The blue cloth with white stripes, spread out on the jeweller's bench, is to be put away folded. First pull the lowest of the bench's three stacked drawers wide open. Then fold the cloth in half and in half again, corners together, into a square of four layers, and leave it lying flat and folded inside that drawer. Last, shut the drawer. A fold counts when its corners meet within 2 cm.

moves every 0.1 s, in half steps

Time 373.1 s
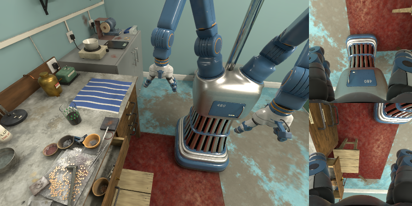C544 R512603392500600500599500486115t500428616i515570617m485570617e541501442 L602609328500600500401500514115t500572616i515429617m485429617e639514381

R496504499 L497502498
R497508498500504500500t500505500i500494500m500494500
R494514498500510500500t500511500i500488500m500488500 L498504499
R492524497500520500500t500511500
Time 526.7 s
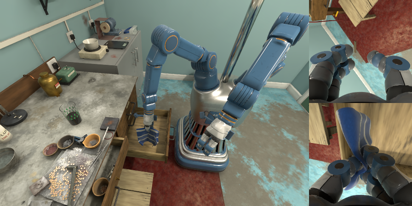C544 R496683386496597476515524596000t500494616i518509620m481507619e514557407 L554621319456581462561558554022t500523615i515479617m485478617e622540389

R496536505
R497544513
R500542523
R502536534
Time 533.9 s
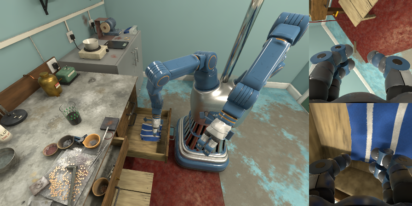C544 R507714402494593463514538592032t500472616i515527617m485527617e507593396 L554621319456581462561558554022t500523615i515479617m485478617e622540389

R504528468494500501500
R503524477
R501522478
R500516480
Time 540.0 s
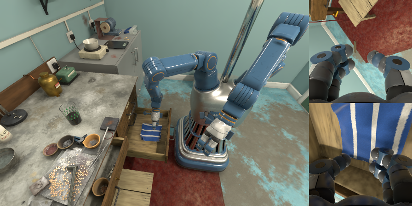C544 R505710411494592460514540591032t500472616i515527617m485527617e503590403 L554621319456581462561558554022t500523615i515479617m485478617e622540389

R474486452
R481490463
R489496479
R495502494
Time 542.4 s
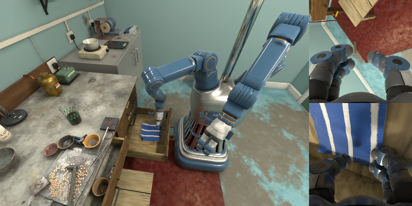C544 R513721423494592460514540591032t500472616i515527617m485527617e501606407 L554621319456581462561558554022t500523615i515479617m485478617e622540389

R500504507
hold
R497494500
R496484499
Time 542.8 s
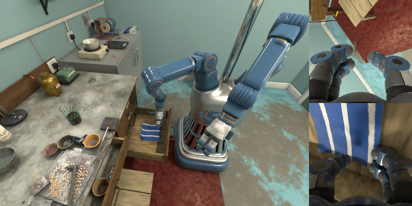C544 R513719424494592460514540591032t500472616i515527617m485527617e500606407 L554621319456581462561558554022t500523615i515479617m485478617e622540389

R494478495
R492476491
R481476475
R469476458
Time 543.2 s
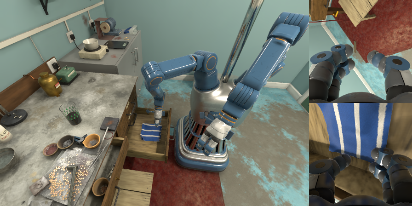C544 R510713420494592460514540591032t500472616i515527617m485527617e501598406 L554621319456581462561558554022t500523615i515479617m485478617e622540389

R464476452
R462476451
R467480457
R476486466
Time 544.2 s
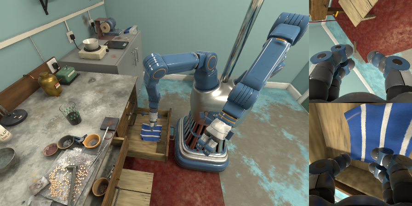C544 R502707409494592460514540591032t500472616i515527617m485527617e504586403 L554621319456581462561558554022t500523615i515479617m485478617e622540389

R505512504508500499500
R511522509520500497500
R517528513528500496500
R521532516532500494500
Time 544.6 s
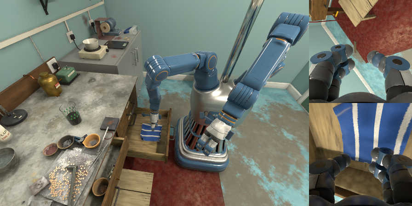C544 R504710410495595470514531594032t500472616i515527617m485527617e507587398 L554621319456581462561558554022t500523615i515479617m485478617e622540389

R522534517535500494500
R522534517534500496500
R519532515524500495500
R513530510512500497500
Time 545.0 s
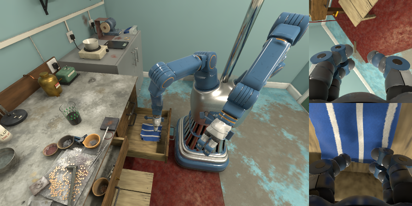C544 R510716414499600493515507599032t500472616i515527617m485527617e512592390 L554621319456581462561558554022t500523615i515479617m485478617e622540389

R508526509
R505522506
R501518508
R500516510
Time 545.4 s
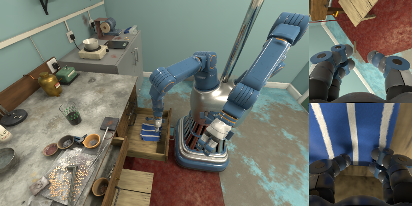C544 R512721417500600497515503599032t500472616i515527617m485527617e512597389 L554621319456581462561558554022t500523615i515479617m485478617e622540389

R500510510
R500506510
R501504511
R501504511
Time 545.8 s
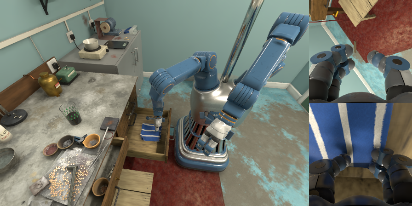C544 R512722419499600497515503599032t500472616i515527617m485527617e512599389 L554621319456581462561558554022t500523615i515479617m485478617e622540389

R501506511
R500506510
R500504507
R499502504
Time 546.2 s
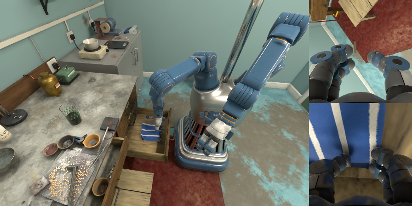C544 R513723421500600497515503599032t500472616i515527617m485527617e511600390 L554621319456581462561558554022t500523615i515479617m485478617e622540389

R499496502
R497488498
R494480495
R490474493
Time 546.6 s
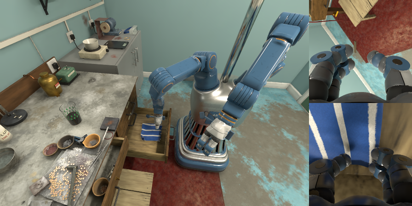C544 R512719421499600497515503599032t500472616i515527617m485527617e511597390 L554621319456581462561558554022t500523615i515479617m485478617e622540389

R481472478497500500500
R472472464492500501500
R466472456489500501500
R464474455492500501500
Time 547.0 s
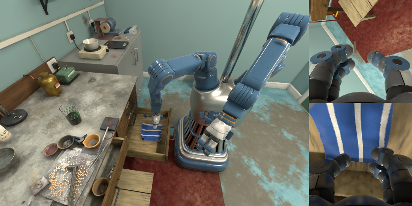C544 R507712415498600492515509599032t500472616i515527617m485527617e510587393 L554621319456581462561558554022t500523615i515479617m485478617e622540389

R469478461493500500500
R476482469493500500500
R485492481
hold
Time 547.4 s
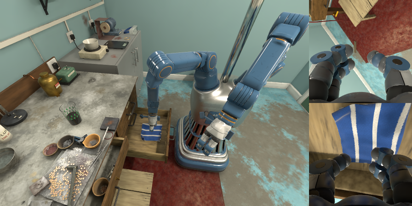C544 R502708408498599487515513598032t500472616i515527617m485527617e509581396 L554621319456581462561558554022t500523615i515479617m485478617e622540389

hold
hold
R502506507t500504500i500495500m500495500
R507508513503500500500
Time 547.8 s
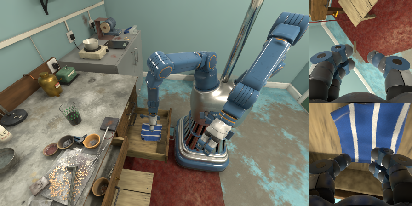C544 R503708409498599487515513598030t500473616i515525617m485526618e509581396 L554621319456581462561558554022t500523615i515479617m485478617e622540389

R514512521506500499500t500504500i500495500m500495500
R521514529506500499500t500504500i500495500m500495500
R525516537506500499500t500504500i500495500m500495500
R527518541507500498500t500504500i500495500m500495500
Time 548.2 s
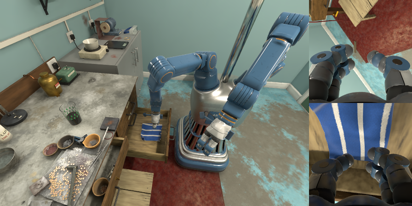C544 R508711417499600492515509599020t500478616i515520618m485520618e510585393 L554621319456581462561558554022t500523615i515479617m485478617e622540389

R526518538508500499500t500502500i500499499m500499499
R526518538507500500500t500502499i500497499m500497499
R526516538506500499500t500502500i500498500m500498500
R524516534507500498500i500498500m500498500
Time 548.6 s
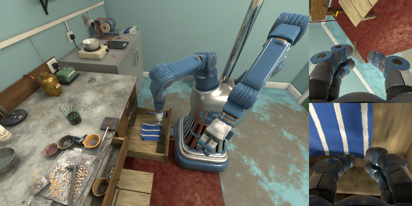C544 R514714425499600497515504599015t500480615i515518617m485518617e512592390 L554621319456581462561558554022t500523615i515479617m485478617e622540389

R516514525t500504498i500497498m500496498e505518494
R511510516503500500500t500501500i500499500m500499500
R505506506
Ri500501501m500501501
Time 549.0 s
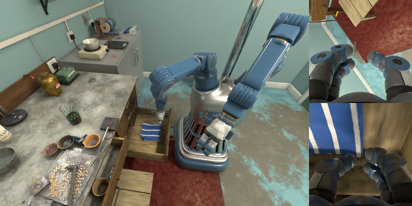C544 R517715428499600498515502599012t500482615i515516617m485516617e512596390 L554621319456581462561558554022t500523615i515479617m485478617e622540389

hold
hold
R496512499
R494522501
R494530501
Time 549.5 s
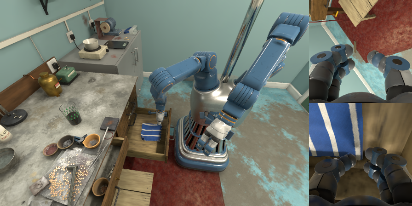C544 R516717428499600499515502599013t500481615i515517617m485517617e511598390 L554621319456581462561558554022t500523615i515479617m485478617e622540389

R494532501
R498528503
R499522504
R500514507
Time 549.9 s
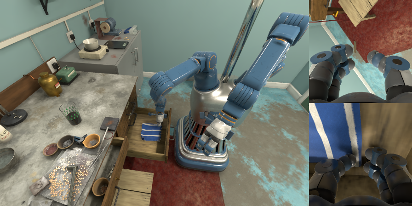C544 R516723429499600498515502599013t500481615i515517617m485517617e511603390 L554621319456581462561558554022t500523615i515479617m485478617e622540389

R498508509
R499506512
R500504513
R500504513
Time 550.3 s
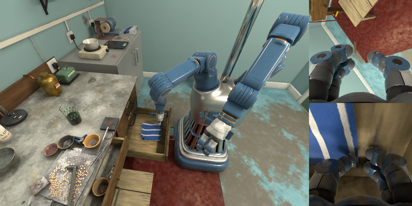C544 R516723432499600498515502599013t500481615i515517617m485517617e510605391 L554621319456581462561558554022t500523615i515479617m485478617e622540389

R501504511
R501504511
R500502510
R498500506t500500501
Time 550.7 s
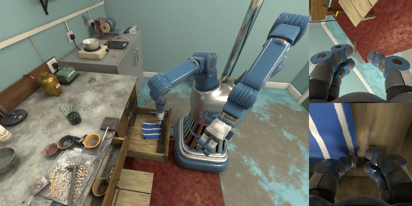C544 R517723434499600498515502599013t500481615i515517617m485517617e510606392 L554621319456581462561558554022t500523615i515479617m485478617e622540389

R497496500
R498488496
R498480493
R498476483
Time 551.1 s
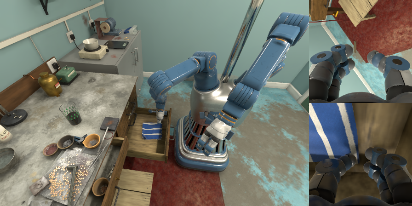C544 R517719434499600499515501599013t500481616i515517617m485517617e510603392 L554621319456581462561558554022t500523615i515479617m485478617e622540389

R499478474
R499484472
R499490474
R499496484
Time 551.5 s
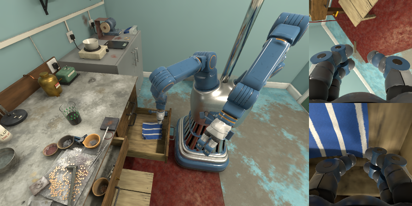C544 R517715429499600499515502599013t500481616i515517617m485517617e512596389 L554621319456581462561558554022t500523615i515479617m485478617e622540389

hold
hold
R498510506506500499500
R499518512510500497500
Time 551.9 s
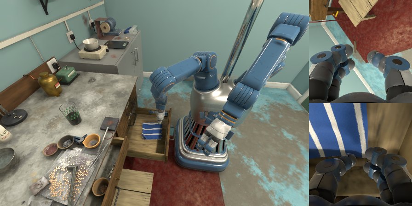C544 R517715429499600500515500599013t500481616i515517617m485517617e512596389 L554621319456581462561558554022t500523615i515479617m485478617e622540389

R499524514512500497500
R501526516514500498500
R500524510508500499500
R500520507504500498500
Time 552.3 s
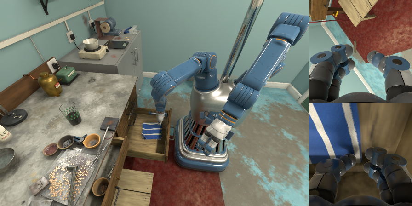C544 R517720432501600508515492599013t500481616i515517617m485517617e513601388 L554621319456581462561558554022t500523615i515479617m485478617e622540389

R498514509
R500510510
R500506510
R501504511
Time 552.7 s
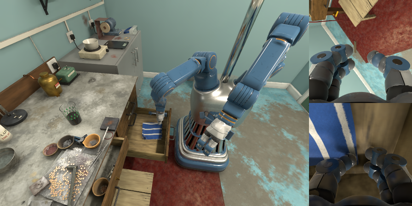C544 R518722434501600509515491598013t500481616i515517617m485517617e513603389 L554621319456581462561558554022t500523615i515479617m485478617e622540389

R500504513
R500504513
R500504510
R498502506
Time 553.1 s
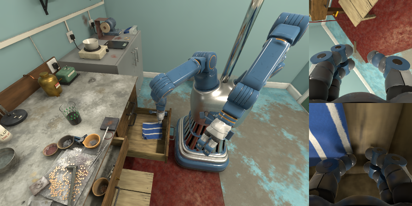C544 R518722437501600509515491598013t500481616i515517617m485517617e512605389 L554621319456581462561558554022t500523615i515479617m485478617e622540389

R499498502
R500492497
R498484493
R496480489497500500500
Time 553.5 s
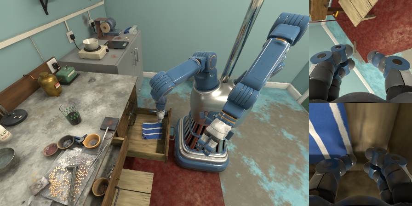C544 R518719437501600509515491598013t500481616i515517617m485517617e512602389 L554621319456581462561558554022t500523615i515479617m485478617e622540389

R493482480489500501500
R492486468480500503500
R491488463476500505500e490476513
R489490461475500503500e487478517
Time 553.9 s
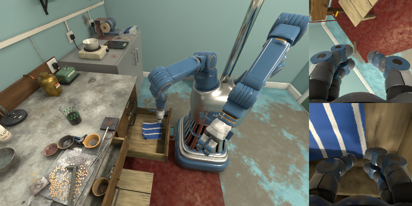C544 R516715430498600494515507599013t500481616i515517617m485517617e510597391 L554621319456581462561558554022t500523615i515479617m485478617e622540389

R490492467479500501500e494484508
R494496475483500502500e495490506
R497500485e499492502
R496502495e505494494
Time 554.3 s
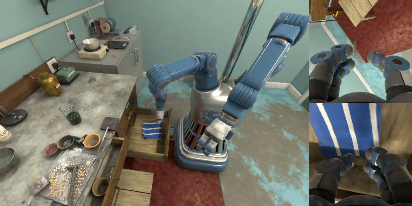C544 R515713425497599484515516598013t500481616i515517617m485517617e508595394 L554621319456581462561558554022t500523615i515479617m485478617e622540389

R498502499498500499500e504496495
hold
hold
R495506486
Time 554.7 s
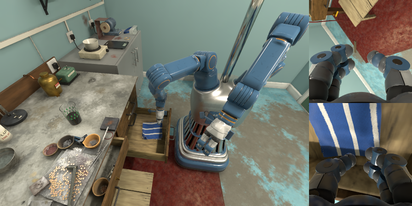C544 R515713425497599483515517597013t500481616i515517617m485517617e508595394 L554621319456581462561558554022t500523615i515479617m485478617e622540389

R495506471
R493506450497500500500
R491508430
R488510420497500500500
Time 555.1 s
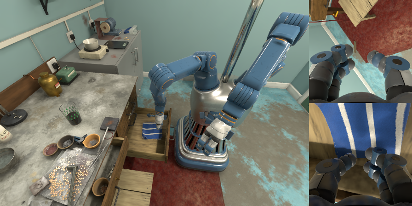C544 R514714415497598482515519597013t500481616i515517617m485517617e511593391 L554621319456581462561558554022t500523615i515479617m485478617e622540389

R489510416494500501500
R490514424
R493520437497500500500
R497526455
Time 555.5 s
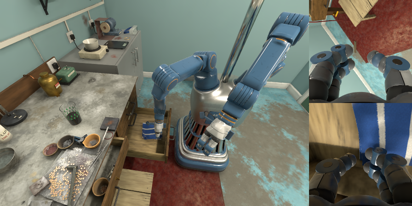C544 R513716398496598479514522597013t500481616i515517617m485517617e515591386 L554621319456581462561558554022t500523615i515479617m485478617e622540389

R497530475
R500528487
R499524494
R498518499
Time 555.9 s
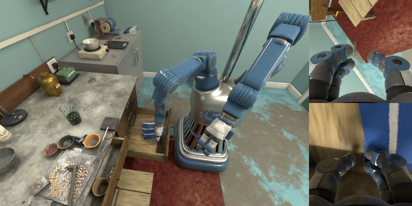C544 R513722395496598479514522597013t500481616i515517617m485517617e516596385 L554621319456581462561558554022t500523615i515479617m485478617e622540389

R498512499
R498508499
hold
R498500499m500501500
R498490499
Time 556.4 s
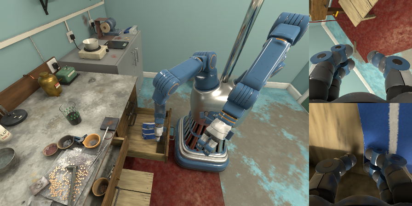C544 R513722395496598479514522597013t500481616i515517617m485516617e516597385 L554621319456581462561558554022t500523615i515479617m485478617e622540389

R497476500
R494468501501498498500
R492470501504490501500
R490476503509482502500
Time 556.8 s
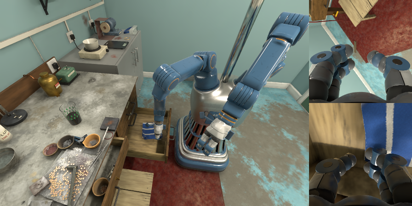C544 R512716395497598480511520597013t500481616i515517617m485517617e517590385 L554621319456581462561558554022t500523615i515479617m485478617e622540389

R487484500512476501500
R483492502514470501500
R480496503517468501500
R482496504517468501500
